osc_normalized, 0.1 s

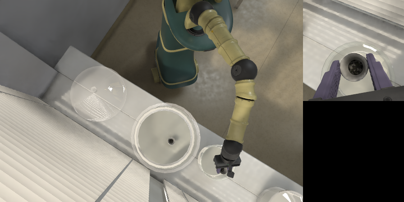R 830 -67 283, 56 -6 -83, -11 -99 0, 42. Camera 590 -378 1408, -16 4 -99, 23 97 0

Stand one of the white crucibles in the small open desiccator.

[0.014, 0.018, -0.100, -0.004, -0.004, 0.016, 0.32]
